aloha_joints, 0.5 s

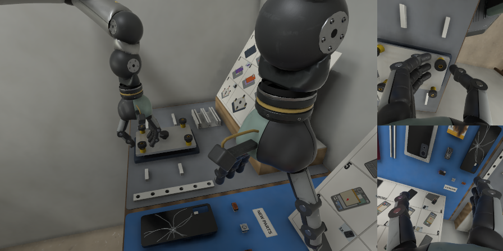R joints 119 46 -124 132 -68 6 81, 398 -220 193, 0 0 -100, 0 100 0, 126, tips 0 -75 145, 23 74 147, 0 74 147, -23 74 147. L joints 90 45 -113 129 -71 -15 155, 369 196 78, 0 0 -100, -96 27 0, 37, tips 0 28 145, 23 -26 146, 0 -27 147, -23 -26 147. Torso joints 764. Base. Camera 188 -349 464, 46 71 -53, 82 -57 -5
[1.564, 0.790, -1.980, 2.245, -1.238, -0.263, 2.713, 0.30, 0.000, 0.028, 0.145, 0.023, -0.026, 0.146, 0.000, -0.027, 0.147, -0.023, -0.026, 0.147, 2.073, 0.810, -2.165, 2.311, -1.185, 0.108, 1.420, 1.00, 0.000, -0.075, 0.145, 0.023, 0.074, 0.147, 0.000, 0.074, 0.147, -0.023, 0.074, 0.147, 0.764, 0.000, 0.000, 0.000]

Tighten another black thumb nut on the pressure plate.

[1.533, 0.789, -1.979, 2.220, -1.228, -0.283, 2.812, 0.24, 0.000, 0.025, 0.145, 0.023, -0.023, 0.146, 0.000, -0.023, 0.147, -0.023, -0.023, 0.146, 2.073, 0.810, -2.165, 2.311, -1.185, 0.108, 1.420, 1.00, 0.000, -0.075, 0.145, 0.023, 0.074, 0.147, 0.000, 0.074, 0.147, -0.023, 0.074, 0.147, 0.764, 0.000, 0.000, 0.000]
